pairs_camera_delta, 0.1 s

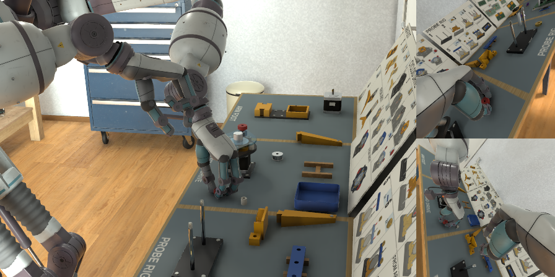R -62 -32 1258, 33 92 22, 85 -39 36, 10, tips 21 36 153, 24 79 155, 9 55 93. L 23 120 1498, 3 93 37, -73 -23 64, 15, tips 21 -40 153, 34 -73 154, 9 -78 155. Base. Camera 691, -4 -93 -37

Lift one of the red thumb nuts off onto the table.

R: position x=+0 y=+0 z=+0 thumb thumb_x=+0 thumb_y=+0 thumb_z=+0 index index_x=+0 index_y=+0 index_z=+0 middle middle_x=+0 middle_y=+0 middle_z=+0 | L: position x=+0 y=+1 z=+0 rotation rx=+0.0 ry=+0.0 rz=+0.0 grip=+1 thumb thumb_x=+0 thumb_y=+0 thumb_z=+0 index index_x=-1 index_y=+0 index_z=+0 middle middle_x=+0 middle_y=-1 middle_z=+0 | base forward=+0 left=+0 turn_left=+0.0
